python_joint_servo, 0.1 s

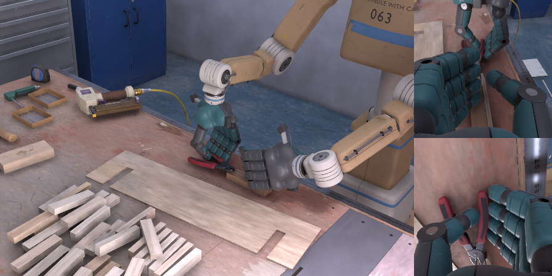R joints 18 21 84 -159 101 17, 498 -352 28, 1 0 -100, -97 23 -1, 13, tips 0 -20 179, 43 19 183, 14 19 183, -14 19 183, -43 19 183. L joints 41 -9 33 68 -74 -14, 521 -182 75, -13 -91 -39, -99 14 0, 8, tips 0 19 181, 43 -15 183, 14 -15 183, -14 -15 183, -43 -15 183. Torso joints 618. Camera 1590 529 886, -67 -55 -50, -65 76 3
right.servo_j([0.322, 0.362, 1.467, -2.779, 1.770, 0.295])
right.gripper.move(0.013)
right.move_thumb(0.000, -0.020, 0.179)
right.move_index(0.043, 0.019, 0.183)
right.move_middle(0.014, 0.019, 0.183)
right.move_ring(-0.014, 0.019, 0.183)
right.move_little(-0.043, 0.019, 0.183)
left.servo_j([0.721, -0.157, 0.575, 1.179, -1.298, -0.237])
left.gripper.move(0.008)
left.move_thumb(0.000, 0.019, 0.181)
left.move_index(0.043, -0.015, 0.183)
left.move_middle(0.014, -0.015, 0.183)
left.move_ring(-0.014, -0.015, 0.183)
left.move_little(-0.043, -0.015, 0.183)
torso.move(0.618)

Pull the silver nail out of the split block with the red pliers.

right.servo_j([0.324, 0.362, 1.467, -2.778, 1.770, 0.295])
right.gripper.move(0.000)
right.move_thumb(0.000, -0.004, 0.172)
right.move_index(0.043, 0.011, 0.180)
right.move_middle(0.014, 0.010, 0.180)
right.move_ring(-0.014, 0.010, 0.180)
right.move_little(-0.043, 0.011, 0.180)
left.servo_j([0.733, -0.155, 0.528, 1.188, -1.282, -0.264])
left.gripper.move(0.014)
left.move_thumb(0.000, 0.018, 0.180)
left.move_index(0.043, -0.015, 0.184)
left.move_middle(0.014, -0.015, 0.184)
left.move_ring(-0.014, -0.015, 0.184)
left.move_little(-0.043, -0.037, 0.189)
